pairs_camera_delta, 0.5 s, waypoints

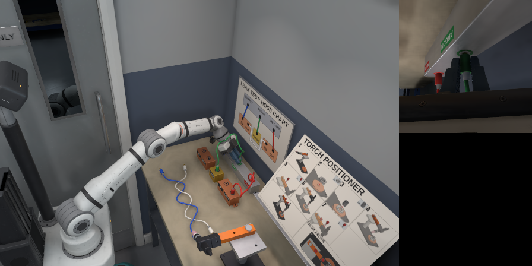R 196 135 1555, 55 81 19, 53 -52 67, 15. Camera 1975, 4 -78 -62

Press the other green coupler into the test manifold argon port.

position x=+0 y=+6 z=+5 rotation rx=+0.0 ry=-0.7 rz=+0.9 grip=-14
